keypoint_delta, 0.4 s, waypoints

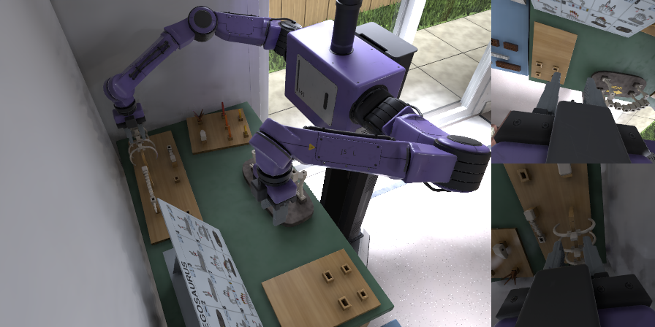R -420 874 944, 1 100 0, -93 1 -36, 33. L 34 671 471, 0 100 0, -46 0 89, 40. Base. Camera 1822, -3 74 68, 100 4 0

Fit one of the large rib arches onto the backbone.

R500537502495500498503500502 L500500500 B500500500
